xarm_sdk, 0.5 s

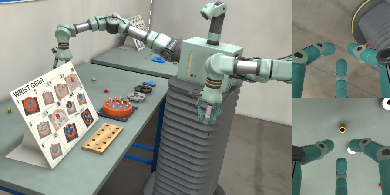R 349 -725 85, -1 1 -100, -83 56 1, 26, tips 0 -21 147, 19 11 147, -18 11 147. L 409 165 141, 0 0 -100, -16 -99 0, 21, tips 0 18 146, 16 -9 147, -16 -9 147. Base. Camera 1481 500 676, -79 -47 -39, -54 83 11
right.set_servo_cartesian([348.9, -724.7, 85.3, 179.4, 0.4, -124.0])
right.set_gripper_position(156)
right.move_thumb(0.0, -20.7, 146.8)
right.move_index(18.5, 10.6, 146.8)
right.move_middle(-18.2, 11.0, 146.7)
left.set_servo_cartesian([409.2, 164.9, 141.0, -179.9, 0.0, -9.1])
left.set_gripper_position(126)
left.move_thumb(0.0, 18.4, 146.3)
left.move_index(16.1, -9.4, 146.6)
left.move_middle(-16.3, -8.9, 146.6)
base.move(0.0, 0.0, 0.0)

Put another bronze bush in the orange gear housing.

right.set_servo_cartesian([348.6, -738.1, 66.9, 179.8, 0.1, -123.2])
right.move_index(19.1, 11.0, 146.2)
right.move_middle(-18.0, 11.0, 146.8)
left.set_servo_cartesian([408.9, 165.2, 141.1, -179.9, 0.0, -9.1])
left.set_gripper_position(125)
left.move_thumb(0.0, 18.0, 146.2)
left.move_index(16.0, -9.4, 146.1)
left.move_middle(-16.8, -9.3, 146.4)
base.move(-0.1, 0.0, 0.0)
